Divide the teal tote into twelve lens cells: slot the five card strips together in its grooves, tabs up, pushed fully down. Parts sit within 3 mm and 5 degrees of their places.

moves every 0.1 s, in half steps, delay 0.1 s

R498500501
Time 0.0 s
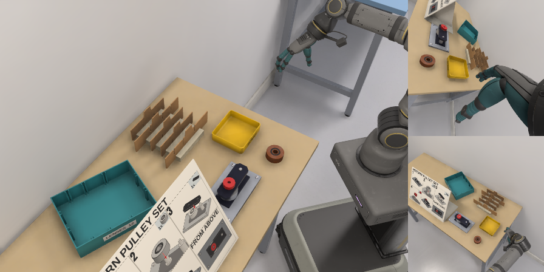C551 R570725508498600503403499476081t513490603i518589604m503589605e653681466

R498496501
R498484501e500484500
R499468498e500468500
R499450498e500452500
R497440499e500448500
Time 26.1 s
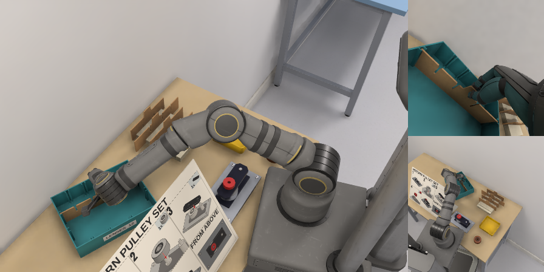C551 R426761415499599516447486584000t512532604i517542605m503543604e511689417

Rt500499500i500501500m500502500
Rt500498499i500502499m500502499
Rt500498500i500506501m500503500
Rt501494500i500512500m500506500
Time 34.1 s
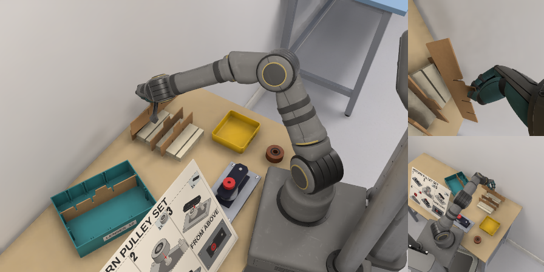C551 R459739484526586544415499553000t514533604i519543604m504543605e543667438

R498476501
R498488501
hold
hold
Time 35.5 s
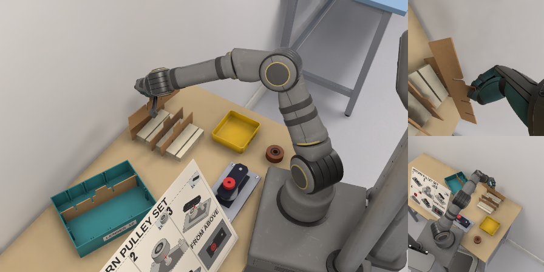C551 R459735483526586544415499552000t514532604i519543604m504543605e543666437

R509494472497488499500
R513492462496482498500
R515490454495478496500
R519488445494474494500
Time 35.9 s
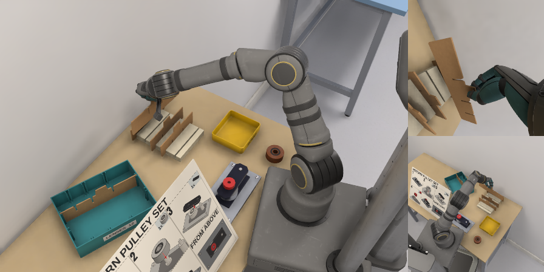C551 R461734477523586545410501544000t514532604i519543604m504543605e547663434

R521488437494472494500
R523488436493468495500
R518490439493466495500e538478473
R511490447495466496500
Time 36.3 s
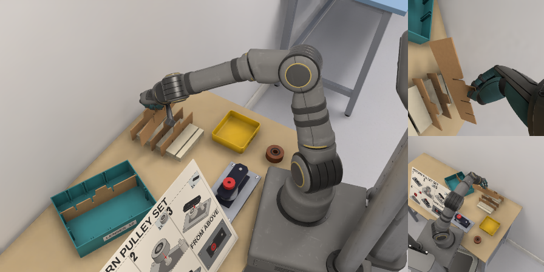C551 R465732466517587546404505526000t514532604i519543604m504543605e554658428

R503490454497466495500
R496492461497466495500
R494494466497466495500
R494494469499466494500
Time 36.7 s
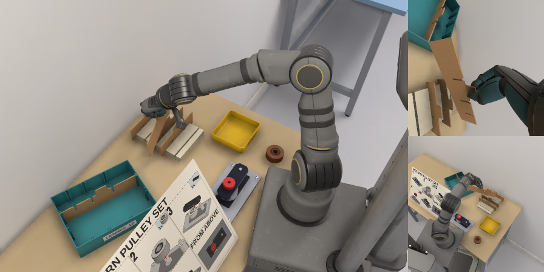C551 R465731458510587547400508505000t514532604i519543604m504543605e558657427

R494492469500466496500e518506522
R492490467500464496500
R492492467498466497500
R493492465497464495500
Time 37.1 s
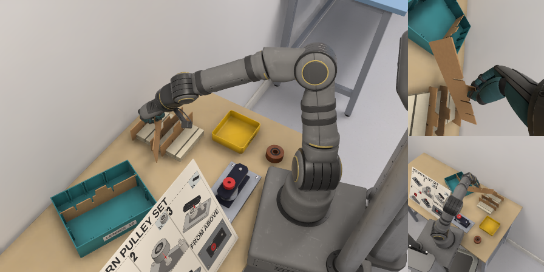C551 R464729452502587549402511483000t514532604i519543604m504543605e561658431

R493494465499466494500
R493494465499464494500
R494494466500466496500
R494494466498466497500
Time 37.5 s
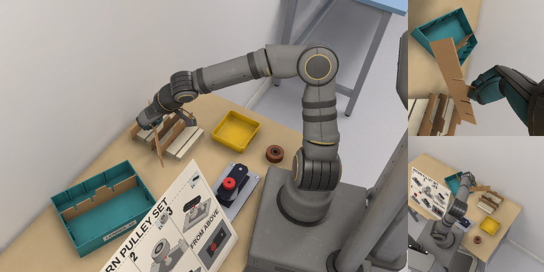C551 R463728446494588548408514463000t514532604i519543604m504542605e562661437

R492494467498466497500
R492494467500466496500
R491494466500464496500
R492494467499466494500t502516494i498492497m500493496
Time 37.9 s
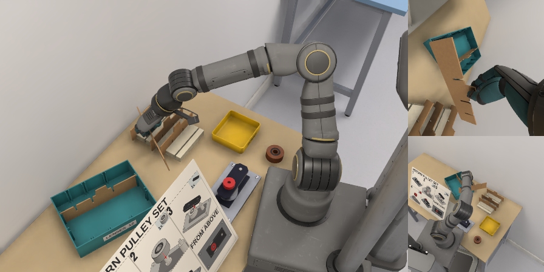C551 R461727440486588546419516444000t514532604i519543604m504542605e562665443

R492492467497466495500
R492492470498466497500
R492494470498464497500
R490498471497464499500
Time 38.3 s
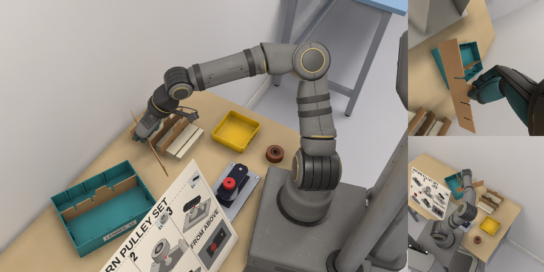C551 R460726434479589541433518428000t515534604i518545605m505542605e560670449

R488502475498466501500
R486504476498466504500
R484506477498466504500
R484508477496466505500
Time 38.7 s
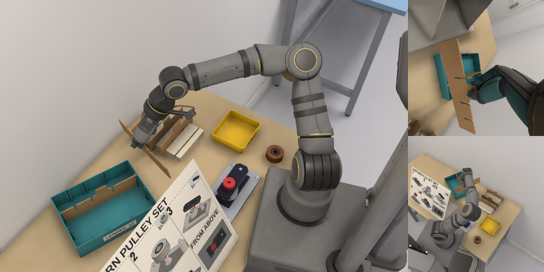C551 R458726430471589535448516416000t515534604i518545605m505542605e557674452

R484508477496466505500
R484508477496466505500
R484506477496464505500
R483508480496464505500e469544518
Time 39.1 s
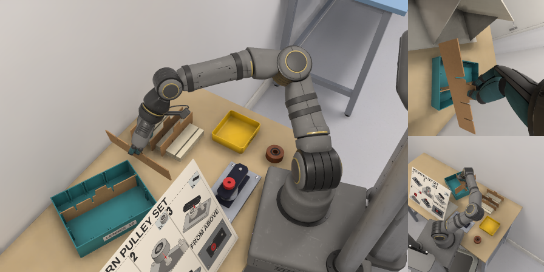C551 R454728425461589525469513406000t515534604i518545605m505542605e552683457

R482508478496466505500
R482508478498466504500
R482506478498466504500t500514494m499494497
R482504478499466505500
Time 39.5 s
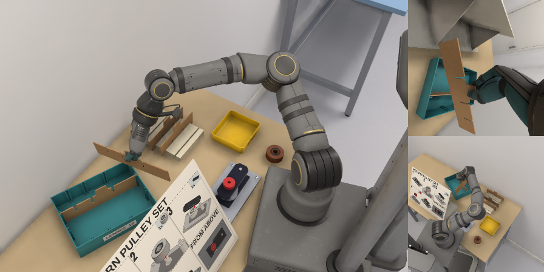C551 R451729421455588514489510401000t515534604i518545605m505542605e546689459

R482504478497466506500
R482506478496466505500
R483506480496466505500
R483506480496466505500
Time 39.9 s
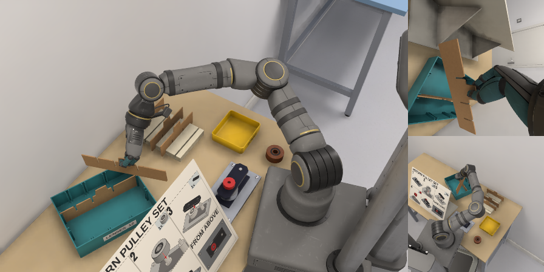C551 R448730417450587502510508401000t515534604i517545605m503542605e539695458

R484506477496466505500
R480508474495466503500
R478510471493466504500
R474510471492466502500
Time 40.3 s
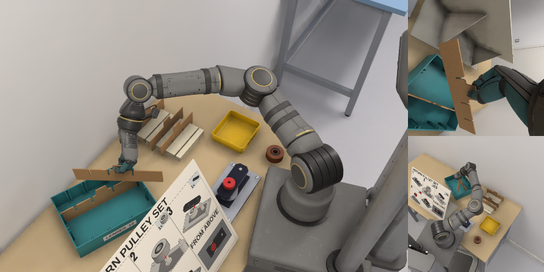C551 R445732413449586490528506404000t515534604i517545605m503542605e534699456

R475510473492466502500
R473510474492468502500t499514494i499490495
R472512472490468503500
R473514474492470502500
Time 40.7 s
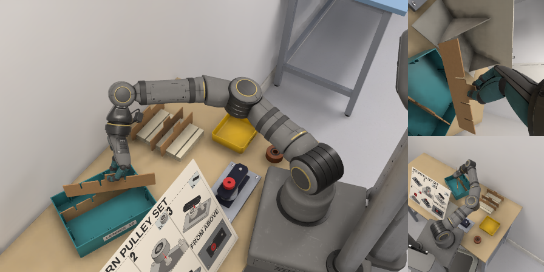C551 R440734407452584473550501413000t514534604i517545605m503542605e522704448

R476518475492472502500
R484526481494478501500
R490534487497486502500
R495538496
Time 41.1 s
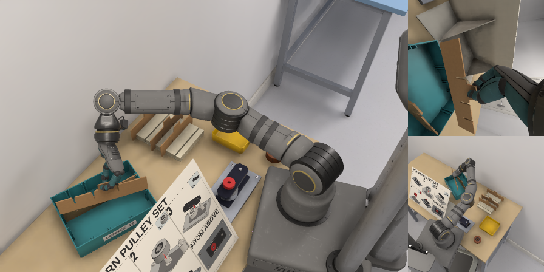C551 R437738403456582463562498422000t514534604i516545605m503542605e515708440

R498534501500498500500
R501526502
R501518502
hold
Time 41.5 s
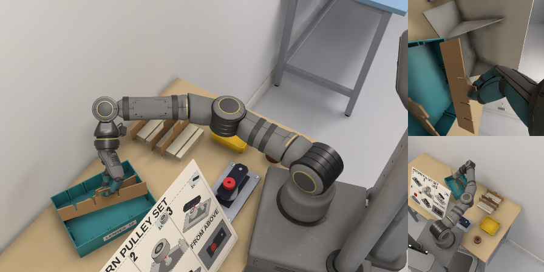C551 R436744402457582462563498422000t514534604i516545605m503542605e514710440

Rt498514494i500490496
hold
hold
hold
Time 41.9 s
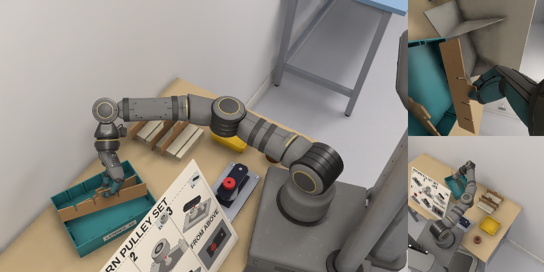C551 R436744403457582462563498422000t513534604i516545605m503542605e514710440

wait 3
R501498502500498500500
R501500502501496502500
R503502501503490501500
R504504502504488500500
R502504503504484500500
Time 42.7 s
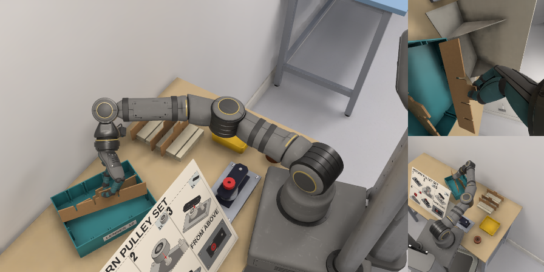C551 R437744403458582462566499425000t513534604i516545605m503542605e513710438

R503504505504484500500
R502504503504484500500
R502504503504486500500
R500504504503488501500
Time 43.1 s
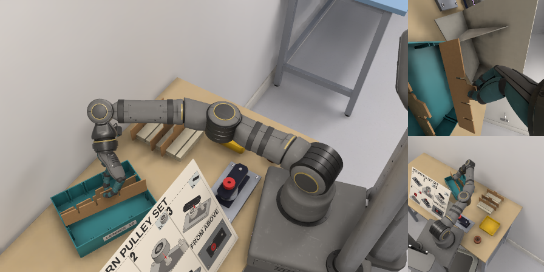C551 R437745403462583460573500431000t513534604i516545605m503542605e510710433

R502504503503490501500
R501502502
hold
hold
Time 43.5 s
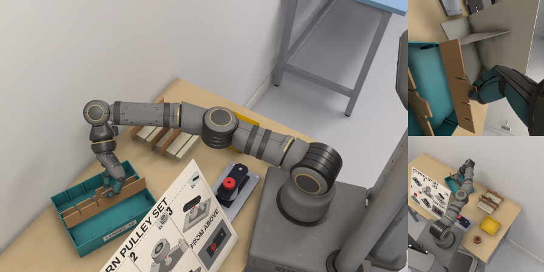C551 R437746404464584459576502435000t513534604i516545605m503542605e509710430

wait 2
R498500501
R498504501
R498508501
R500510500t497514494
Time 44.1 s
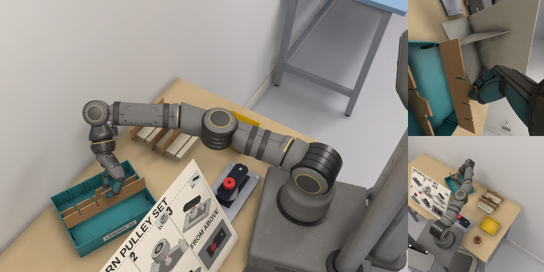C551 R437747404464584459576502435000t513534604i516545605m503542605e508711429

R500512500
R500512500
R501514502499502498500
R501512502
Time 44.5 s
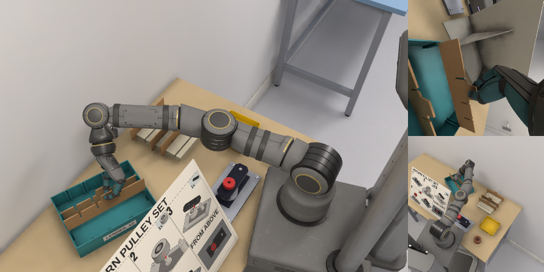C551 R437749404464584459576502435000t513534604i516545605m503542605e508712429

R501514502
R501514502
R501514502
R501512502
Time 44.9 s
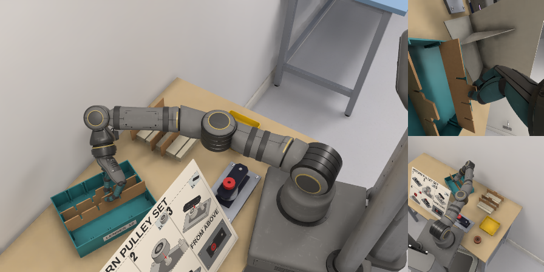C551 R437752404464584459576501435000t513534604i516545605m503542605e509713429

R502512499
R502512499
R502514499
R500514500
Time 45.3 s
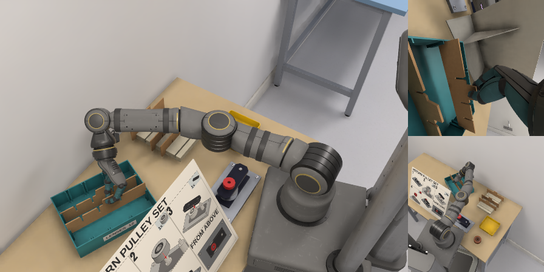C551 R437754403464584459576501435000t513534604i516545605m503542605e509714430

R500514500
R500512500
R500512500
R500512500
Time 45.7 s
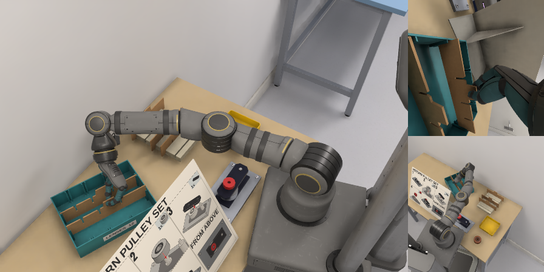C551 R437757403464584459576501435000t513534604i516545605m503542605e509715430

R500512500
R501514502
R501514502
R501514502
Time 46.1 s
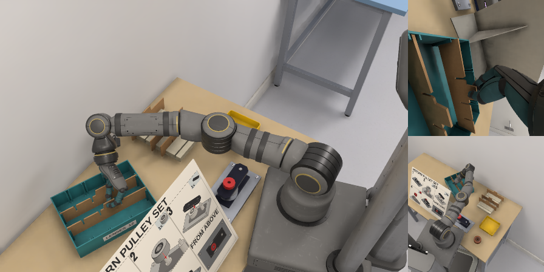C551 R437759403464584459576501435000t513534604i516545605m503542605e509716430

R501512502
R501512502
R500512500
R500510500
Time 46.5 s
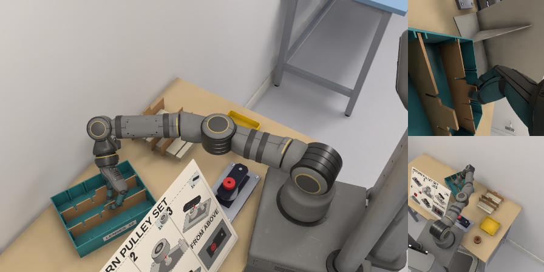C551 R437762404464584459576501435000t513534604i516545605m503542605e509717430

hold
R500506500
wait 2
R500502500t499507497i500495498m500497498
R500500500t501500500i500500501m500499500
Rt500499500i500501500m500501500
R500500500t500499500i500502500m500502500
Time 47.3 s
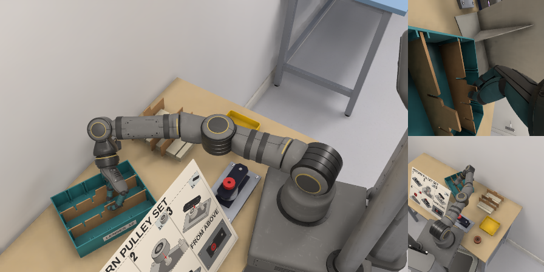C551 R437762404464584459576501435000t513532604i516546606m503543605e509717430

Rt499498500i500502499m500502500
Rt500498500i500503500m500503500
R501498502t500492500i500507500m500510500
Ri501506500
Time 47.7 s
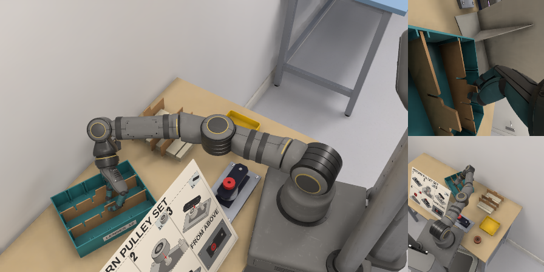C551 R437762403464584459576501435006t512529604i516550605m503547605e509717430

Rt500495501
Ri501502500
R501492502
R501486502
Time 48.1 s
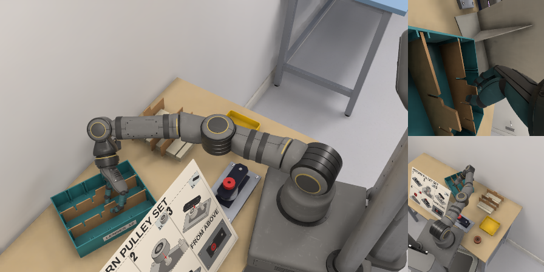C551 R437762404464584459576501435017t512524605i517554605m503554605e509717430

R501472502e499494503
R500462500
R500448500
R501438502503502501500
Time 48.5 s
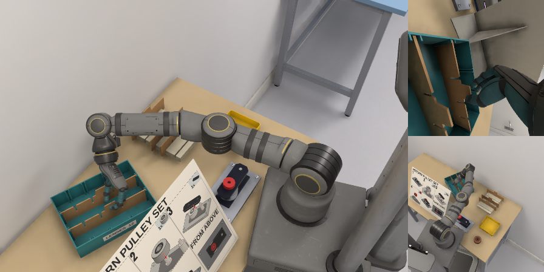C551 R437756404464584459576501435017t512524605i518554605m503554605e509715430

R507438508504508500500
R512448512506518499500
R517464518508528498500e540478569
R519476521512534497500
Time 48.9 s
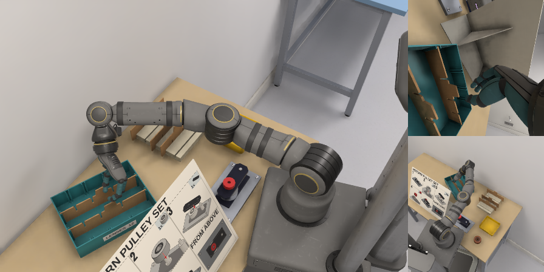C551 R438747405461586466569503428017t512524605i518554605m503554605e513710437

R523484524515538498500
R523486524515538498500t500502500i500498500m500498500
R525488523512538497500t501506499i500499500e551476551
R522488522511538496500t500502500
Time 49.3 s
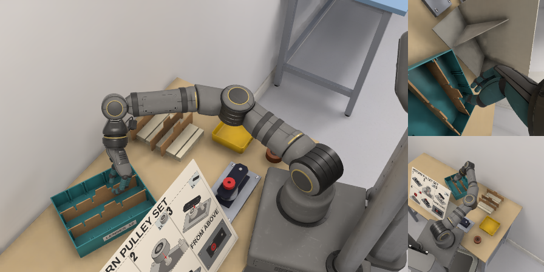C551 R442744410456588484551510414014t513526605i518553605m503553605e522705448

R523488524509540495500i500499500
R524490525509540495500
R522490526506540494500
R521492527505540493500
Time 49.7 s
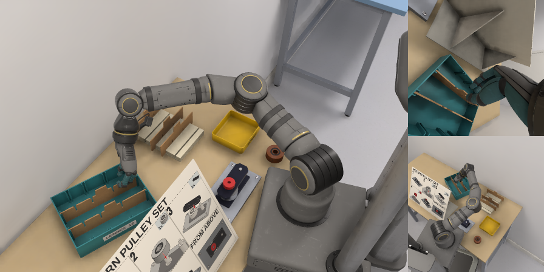C551 R446742414457590500529514405013t513527605i517552605m503552605e530700454

R519492528505540493500e533476518
R519492528505540493500
R519492528505540493500
R519492528505540493500
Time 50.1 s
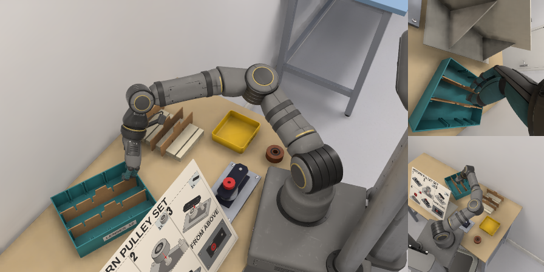C551 R450741419463592513505516401013t513527605i517552605m503552605e537695457

R519492528505540493500
R519492528505540493500
R518492527505540493500
R518492527505540493500
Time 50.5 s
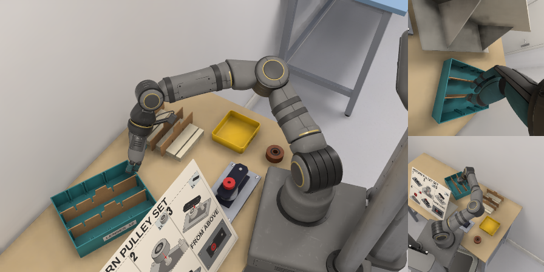C551 R453740424471593524481519404013t513527605i517552605m503552605e542689457

R518492527505540493500
R519492528505540493500
R520492530507540492500e522468490
R519492528505540493500
